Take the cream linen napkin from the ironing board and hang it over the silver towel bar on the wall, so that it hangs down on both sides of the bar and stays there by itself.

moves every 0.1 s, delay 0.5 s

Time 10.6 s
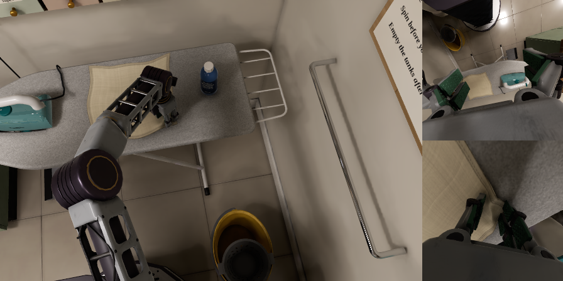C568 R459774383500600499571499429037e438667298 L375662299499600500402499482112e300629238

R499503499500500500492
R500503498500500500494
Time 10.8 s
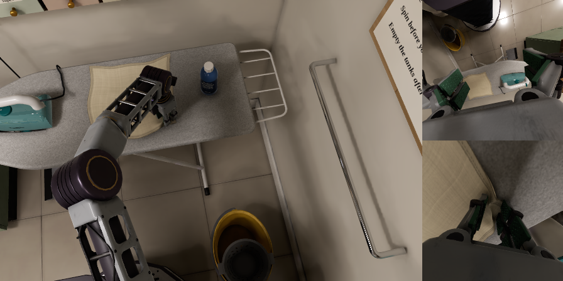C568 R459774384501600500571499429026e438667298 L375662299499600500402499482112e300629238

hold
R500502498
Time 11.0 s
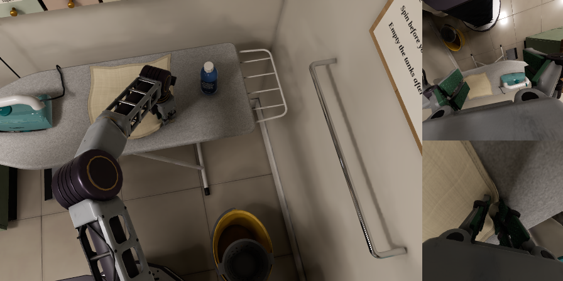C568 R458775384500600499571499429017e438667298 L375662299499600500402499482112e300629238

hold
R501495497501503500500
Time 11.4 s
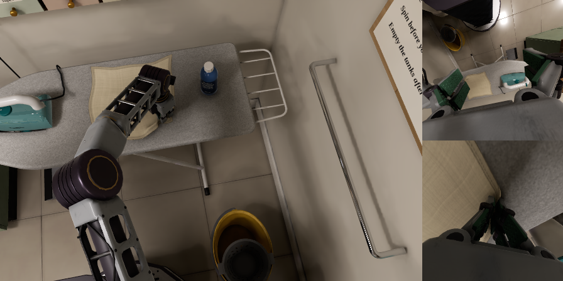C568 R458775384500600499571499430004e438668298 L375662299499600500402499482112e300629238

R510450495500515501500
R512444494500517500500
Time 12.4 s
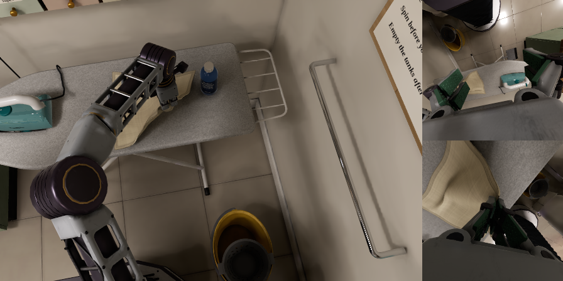C568 R465742381500600500540500408002e435653290 L375662299499600500402499482112e300629238

R525448490504518498500e511480489
R528450489505518498500e511480488
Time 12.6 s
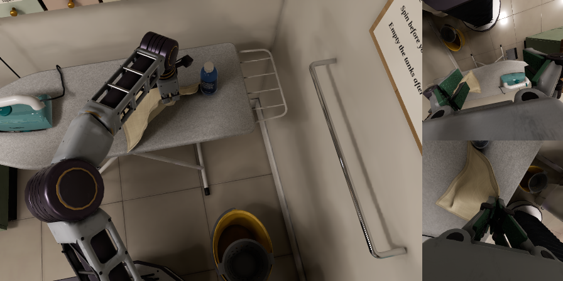C568 R467731380500600501528500404002e435648287 L375662299499600500402499482112e300629238

R530453487505518497500e512481487
R533455486506518496500e512481485
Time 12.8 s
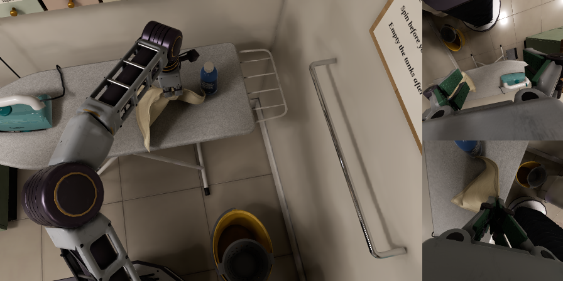C568 R470722379500600501518501402002e437643285 L375663299499600500402499482112e300630238

R536458486507517495500e509483486
R538460486508517495500e508485486
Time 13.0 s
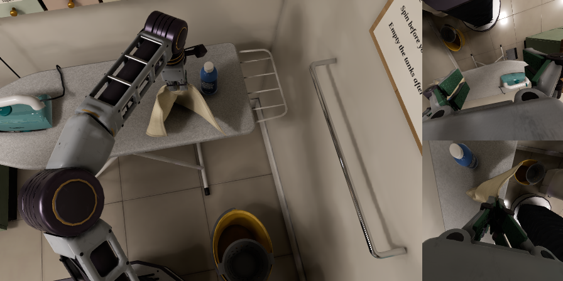C568 R476708377503600504501504400002e439638282 L376662299499600500402499482112e300630238

R539463485509517494500e506487486
R541466484509516493500e504490487
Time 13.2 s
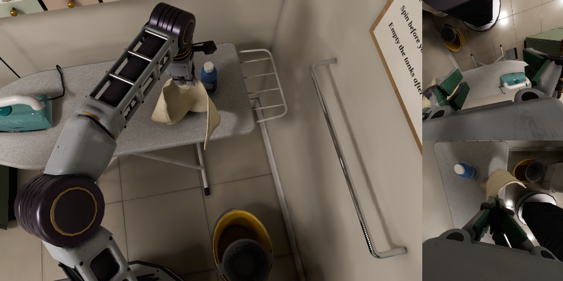C568 R482698375505600507488508401002e441633278 L375662299499600500402499482112e300630238

R541466484510516493500e502492488
R541465484511515493500e502492489
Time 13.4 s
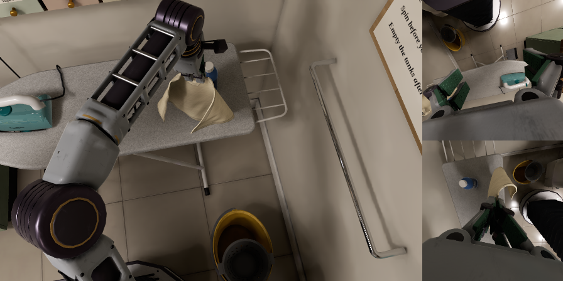C568 R489689373509599511475513404002e443628274 L375663299499600500402499482112e300630238

R542465484511514492500e501493489
R542466484512513491500e502493489
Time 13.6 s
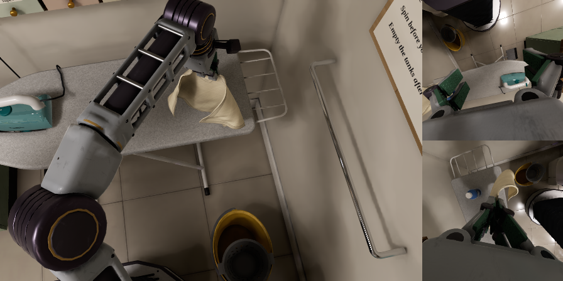C568 R497681370514598515464520409002e445625270 L376662299499600500402499482112e300629238

R541466484513513491500e501494489
R540467484514511491500e500494489
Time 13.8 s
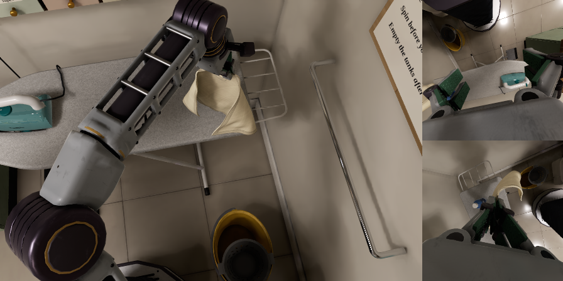C568 R506674367521596520455528415002e446622267 L376662299499600500402499482112e300630238

R540466484514510490500e501493488
R539467485515509490500e502493487
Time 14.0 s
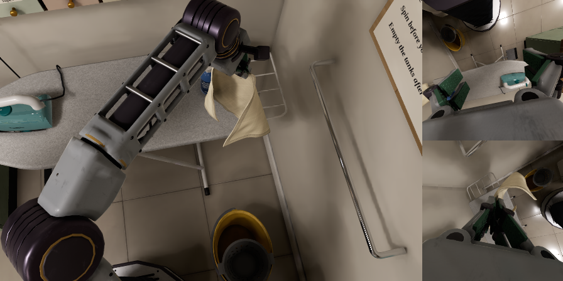C568 R515667364528593525448537423002e446620264 L376662299499600500402499482112e300630238

R538468485515508490500e501494488
R536469486515507489500e499496490
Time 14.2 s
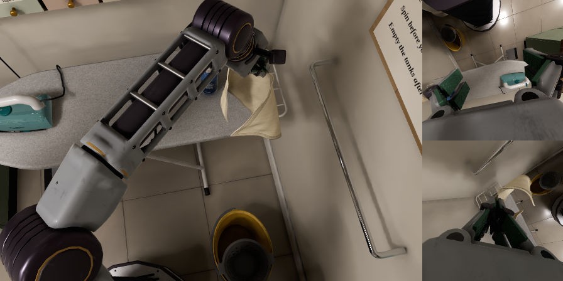C568 R524661361536588530444546432002e447618261 L376662299499600500402499482112e300630238

R536470486516506489500e500496491
R535470486516505489500e501498493
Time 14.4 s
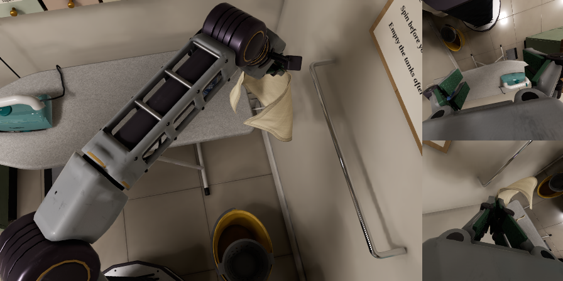C568 R532654358544582535442557442002e447616258 L376662299499600500402499482112e300630238

R535470486516505489500e501499496
R532472487514506489500
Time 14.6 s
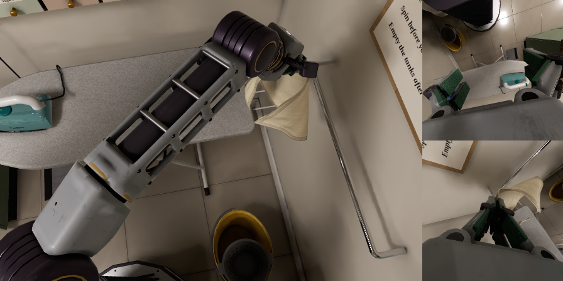C568 R541647355552575541443566452002e447614254 L376662299499600500402499482112e300630238

R528475489512505490500
R522480491510504492500
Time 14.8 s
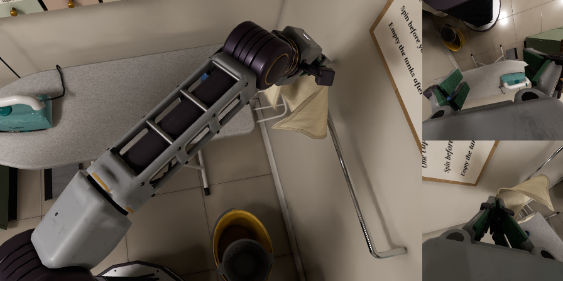C568 R547642353558568545445573460002e447613251 L376662299499600500402499482112e300629238

R517484492508503494500
R510490494505502496500
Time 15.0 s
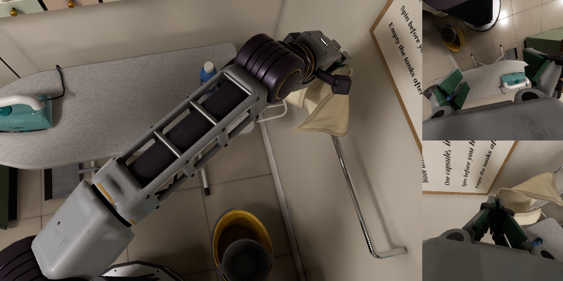C568 R554636350564558550450581470002e448612249 L376662299499600500402499482112e300630238

R504494496
hold
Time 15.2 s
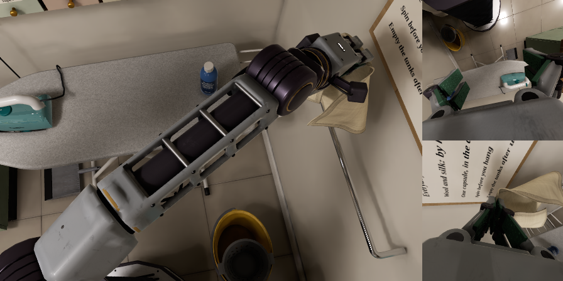C568 R563629347572545553456588484002e448612248 L376662299499600500402499482112e300630238

R499498498501500500500
hold
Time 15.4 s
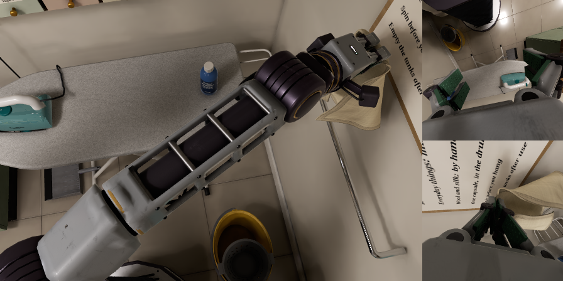C568 R567626346575539554460591489002e448612249 L376662299499600500402499482112e300630238

hold
R510499499
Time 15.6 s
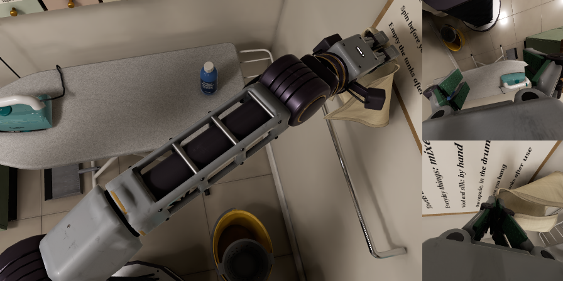C568 R569624345576535554462592493002e449612249 L376662299499600500402499482112e300630238

R522502501e522496506
R535507503500500501500
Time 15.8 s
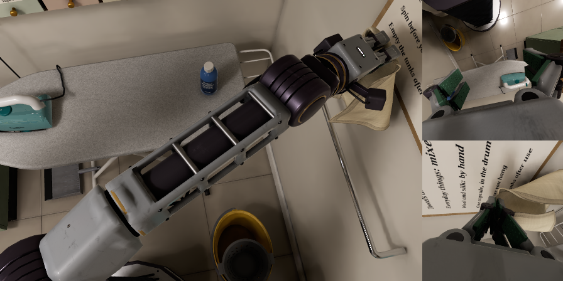C568 R569624345577534554463593494002e449612249 L376662299499600500402499482112e300630238

R539513505500500501500
R531528504499500502500
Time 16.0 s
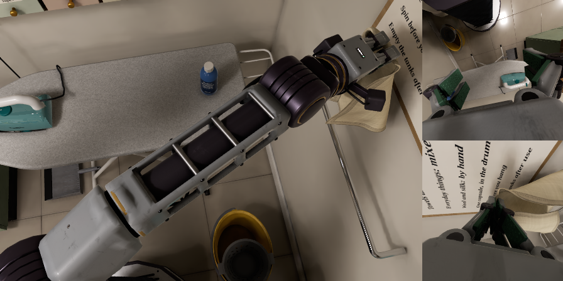C568 R569624345577534554463593494002e449612249 L376662299499600500402499482112e300630238

R516540502498500503500
R504546499498500503500
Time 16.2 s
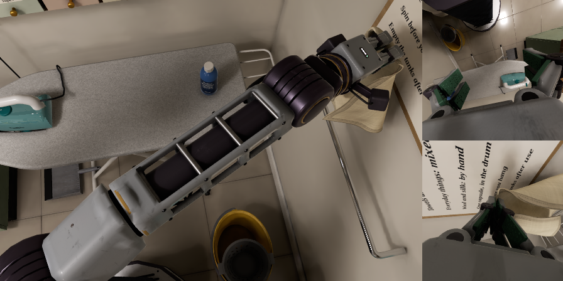C568 R571624345577534554463593495002e450612249 L376662299499600500402499482112e300630238

R498547498497500503500
R497548498497500504500
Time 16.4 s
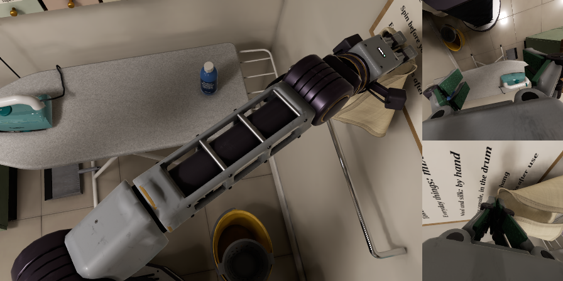C568 R580626346576535554462592494002e456610250 L375662299499600500402499482112e300630238

R498549499497500505500
R499549499497500505500
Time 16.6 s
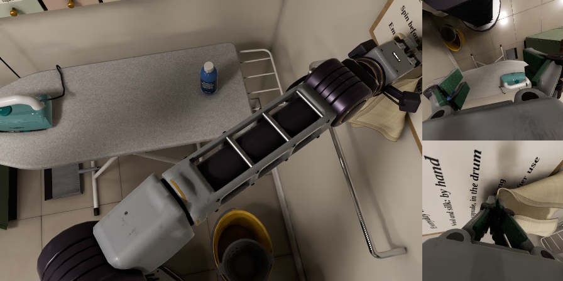C568 R586633348576537554460591493002e463610253 L376662299499600500402499482112e300630238

R500549498497500505500
R499548499497500504500
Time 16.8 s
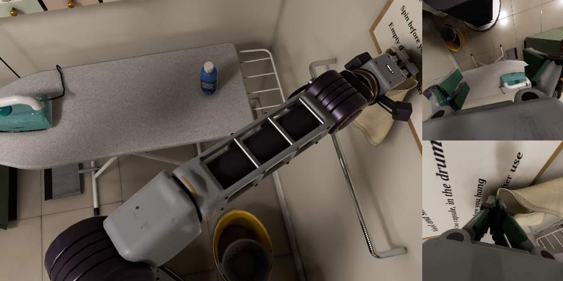C568 R587644348575540553458590492002e465611254 L376662299499600500402499482112e300630238

R497548498497500504500
R490544497497499505500
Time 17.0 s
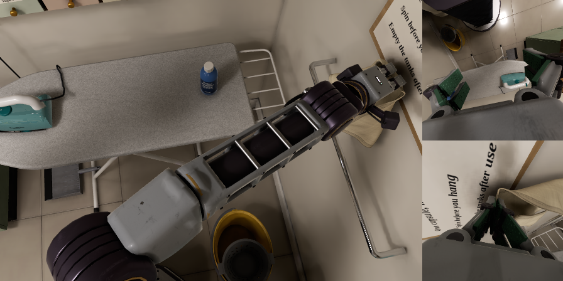C568 R586654348574543552455589490002e466611256 L375662299499600500402499482112e300630238

R481539495497500505500
R469528493497500505500
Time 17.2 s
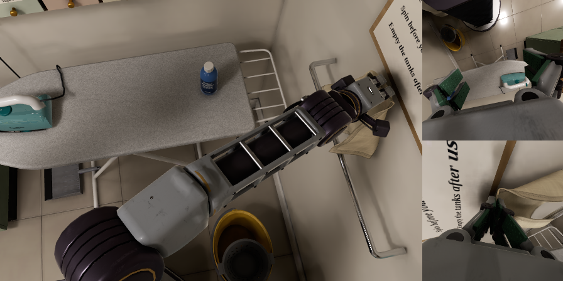C568 R586665348572547551452587488002e467612258 L376662299499600500402499482112e300630238

R460516492497500505500
R455509491496500505500e468501496
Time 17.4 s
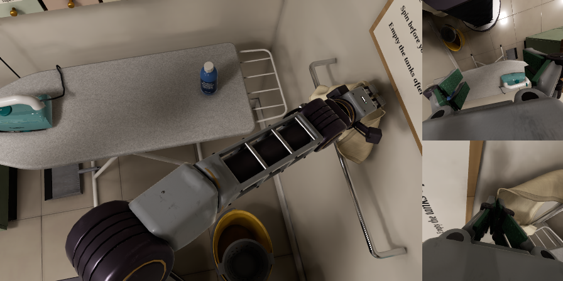C568 R587675348571550550450585486002e470613260 L376662299499600500402499482112e300630238

R455509491496500504500
R460516492497500504500
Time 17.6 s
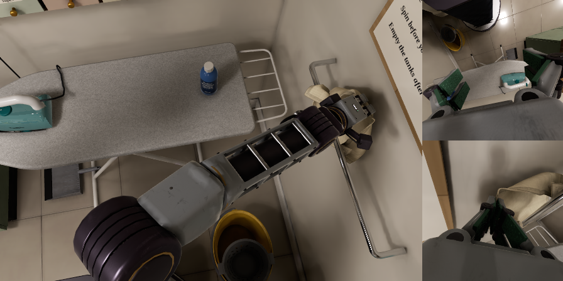C568 R584685347569554549447583484002e472614261 L376662299499600500402499482112e300630238

R466525493498500504500
R472533494498500504500
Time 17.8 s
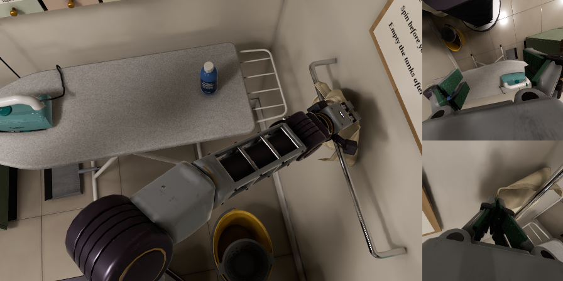C568 R580690346568556548445581482002e469614262 L376662299499600500402499482112e300630238

R478537495498500503500
R484540496498500503500
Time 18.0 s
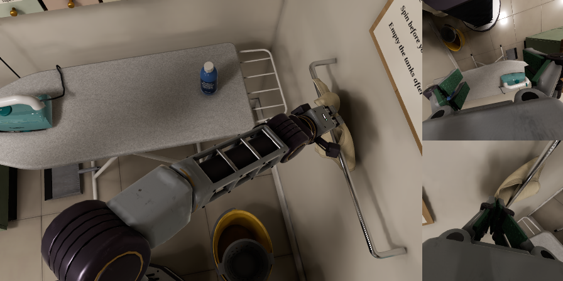C568 R568693344565560546442579480002e462614260 L376662299499600500402499482112e300630238

R489540497
R496540498
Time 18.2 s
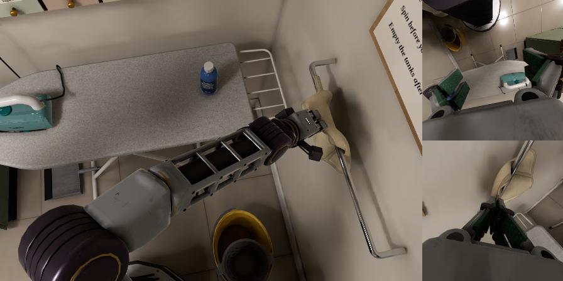C568 R562696343564562545440577479002e456614259 L375662299499600500402499482112e300630238

R503539500500499501500
R509537500
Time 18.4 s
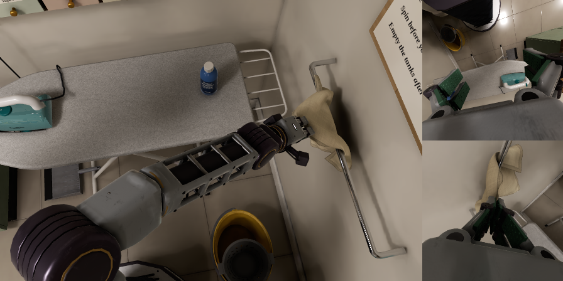C568 R554705342562565544438575477002e453615260 L376662299499600500402499482112e300630238

R514533501
R517527502500500500500
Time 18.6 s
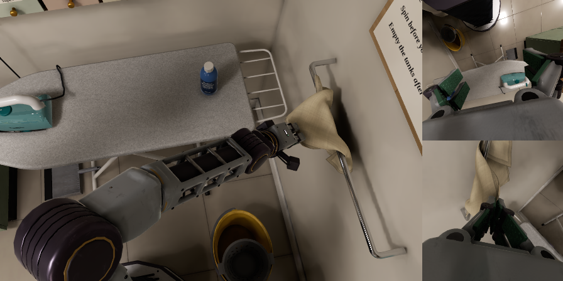C568 R552714341561566543437574477002e453617262 L376662299499600500402499482112e300630238

R518523502
R515516501
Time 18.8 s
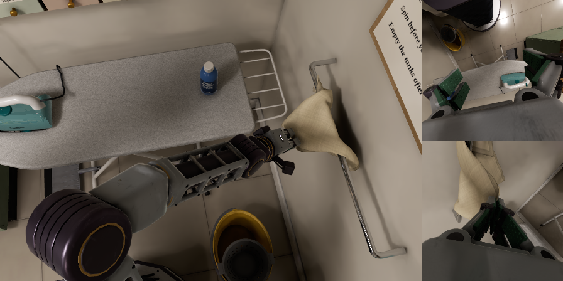C568 R551722341561567543436573476002e455618266 L376662299499600500402499482112e300630238

R510511500
R505504499
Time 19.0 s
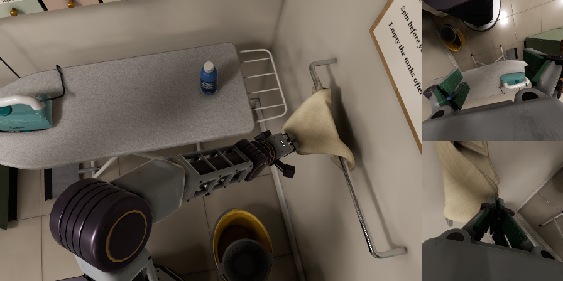C568 R554730342560567543436573476002e462620270 L376662299499600500402499482112e300630238

hold
R499497499
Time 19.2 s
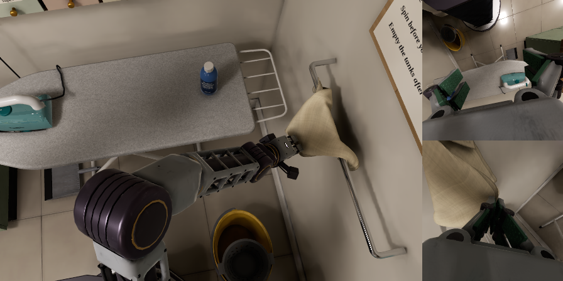C568 R557735342560567543436573476002e468622274 L376662299499600500402499482112e300630238

hold
hold
